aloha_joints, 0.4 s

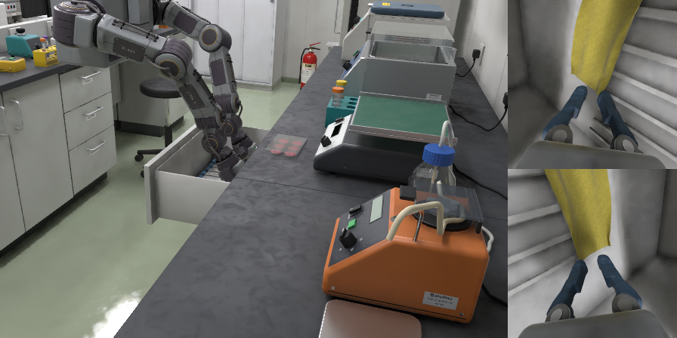R joints 79 -12 21 63 25 20 -88, 464 -74 680, 55 0 -84, 84 1 55, 16. L joints 79 -13 20 63 25 20 -87, 464 75 680, 55 0 -83, -83 0 -55, 16. Torso joints 475. Base. Camera 817 -1320 1343, -23 88 -41, 96 27 4
[1.373, -0.221, 0.355, 1.104, 0.431, 0.346, -1.522, 0.22, 1.373, -0.216, 0.362, 1.103, 0.429, 0.341, -1.539, 0.22, 0.475, 0.000, 0.000, 0.000]

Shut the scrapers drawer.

[1.538, -0.195, 0.413, 1.339, 0.479, 0.362, -1.462, 0.22, 1.533, -0.177, 0.434, 1.339, 0.484, 0.368, -1.494, 0.22, 0.475, 0.000, 0.000, 0.000]
